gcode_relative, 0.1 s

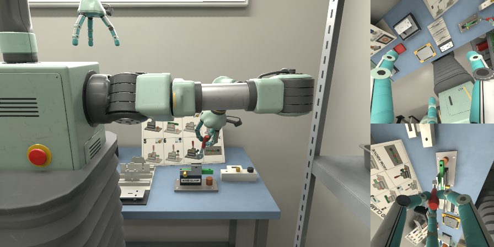R 403 -427 222, 42 21 -89, -77 60 -22, 15, tips 0 -12 146, 15 9 146, -14 9 146. L 452 -11 584, 0 0 -100, 0 -100 0, 142, tips 0 82 147, 71 -41 147, -71 -41 147. Base. Camera -512 -348 554, 96 0 -28, 0 -100 0

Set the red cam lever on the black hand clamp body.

T1 G91 G1 X0.5 Y-0.3 Z-3.1 A-0.1 B-0.4 C0.1 S0.3
